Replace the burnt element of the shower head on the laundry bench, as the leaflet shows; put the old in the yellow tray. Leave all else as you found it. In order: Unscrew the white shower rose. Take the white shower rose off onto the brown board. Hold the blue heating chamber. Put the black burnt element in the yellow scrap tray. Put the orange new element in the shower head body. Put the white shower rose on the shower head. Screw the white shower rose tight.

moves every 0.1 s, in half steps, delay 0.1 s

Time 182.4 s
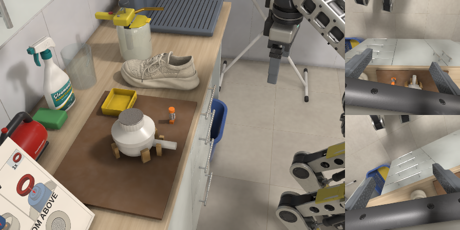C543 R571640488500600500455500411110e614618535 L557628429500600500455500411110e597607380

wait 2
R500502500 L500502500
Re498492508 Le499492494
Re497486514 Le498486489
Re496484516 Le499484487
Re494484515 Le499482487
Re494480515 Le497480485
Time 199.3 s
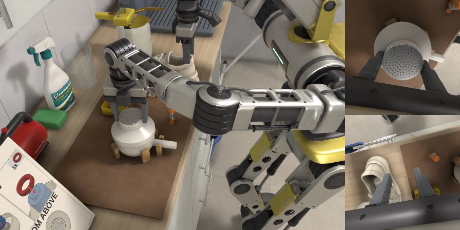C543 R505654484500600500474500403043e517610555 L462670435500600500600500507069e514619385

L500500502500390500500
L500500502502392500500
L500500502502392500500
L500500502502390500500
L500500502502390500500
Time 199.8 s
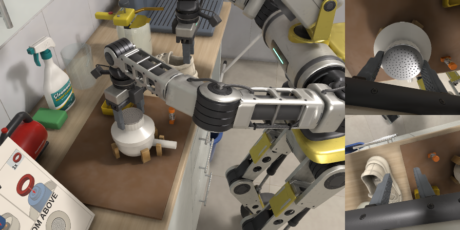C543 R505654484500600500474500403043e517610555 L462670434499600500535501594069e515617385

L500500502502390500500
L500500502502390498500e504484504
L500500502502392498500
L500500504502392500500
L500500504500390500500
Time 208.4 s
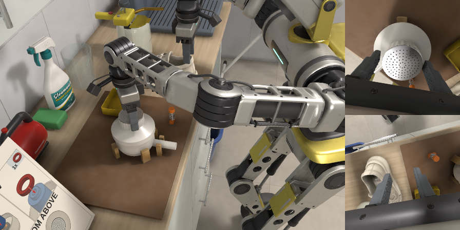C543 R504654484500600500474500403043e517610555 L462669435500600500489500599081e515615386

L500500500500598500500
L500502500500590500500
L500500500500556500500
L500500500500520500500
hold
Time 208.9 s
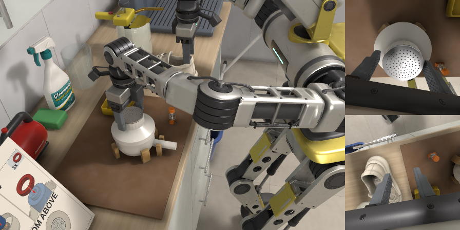C543 R505654485500600500474500403043e517610555 L462669435500600500549500587081e515617386

L500500500500500500474
hold
hold
hold
L500500500500492500500
L500500500500458500500
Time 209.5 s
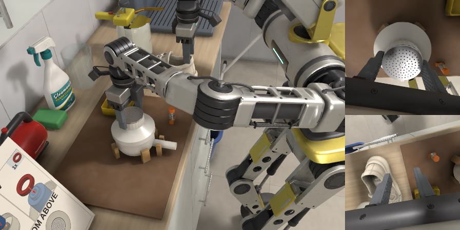C543 R505654485500600500474500403043e517610555 L462669435500600500549500587069e515617386

L500498500500422500500
L500498500500406500500
L500500500500402500500
L500500500500402500500
L500500500500402500500
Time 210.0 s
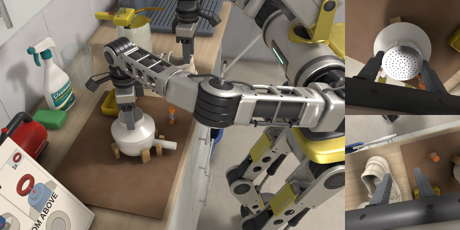C543 R505654485500600500474500403043e517610555 L462669435500600500475500597069e515615386

L500500500500402500500
L500500500500402500500
L500500500500400500500
L500498500500400500500
L500498500500402500500
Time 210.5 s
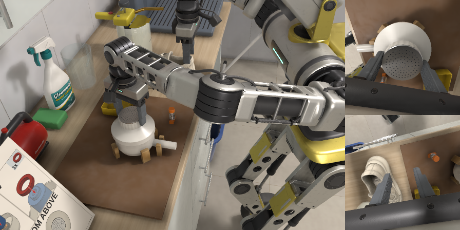C543 R504654484500600500474500403043e517610555 L462669435500600500404500528069e516613387

L500498500500402500500
L500500500500402500500e504484506
L500500500500408500500
L500500500500442500500
R500500500
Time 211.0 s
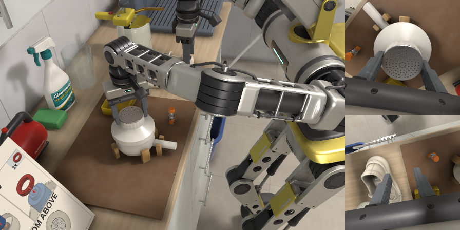C543 R505654485500600500474500403043e517610555 L462669435500600500413500451069e516610388

hold
hold
L500466498
L500432496
L500412488
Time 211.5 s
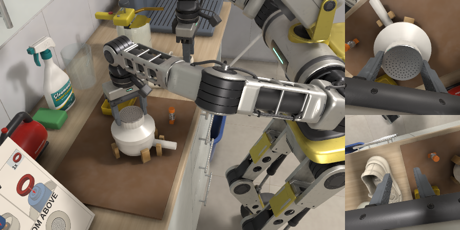C543 R504654484500600500474500403043e517610555 L462664434500600500413500450069e518607388

L500414474500502500500
L500442444500514500500
L501476420500528500500
L499496404500532500500
L499504398500530500500
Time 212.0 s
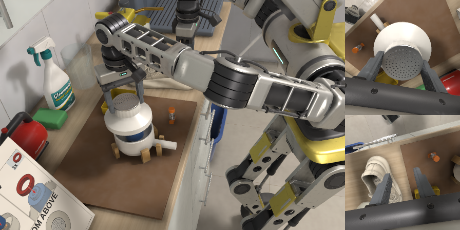C543 R505654484500600500474500403043e517610555 L462649421500600500407500463069e522602378

L501514400500530500500
L503526408498530500500
L501554430498520500500
L500578456500510500500
L500580480
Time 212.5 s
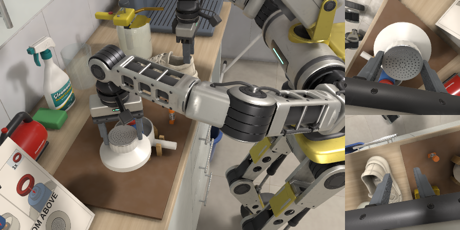C543 R505654485500600500474500403043e517610555 L462661397500600500401500486069e526609363

L500562494
L500534500
L500510500500500500500
L500500500
hold
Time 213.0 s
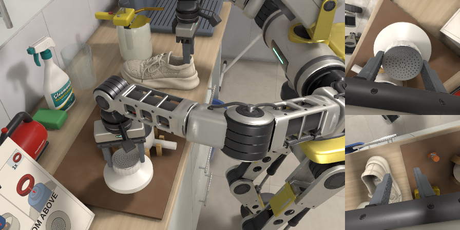C543 R505654485500600500474500403043e517610555 L462670396500600500401500486069e526612361

L500504502
L498530502
L498560502
L498574500
L500568500e492522502
